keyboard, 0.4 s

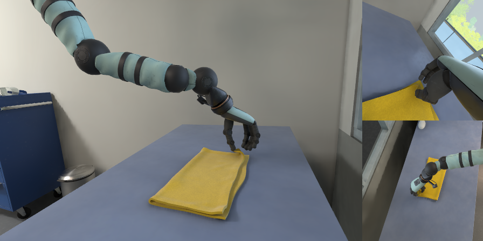R 168 212 606, 0 100 0, 97 0 26, 25, tips 15 27 124, 22 67 125, 5 66 125, -13 66 122, -32 67 110. Base. Camera 993, -1 19 98, 100 7 0

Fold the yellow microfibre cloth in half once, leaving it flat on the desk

> d2 r10 w1 z3
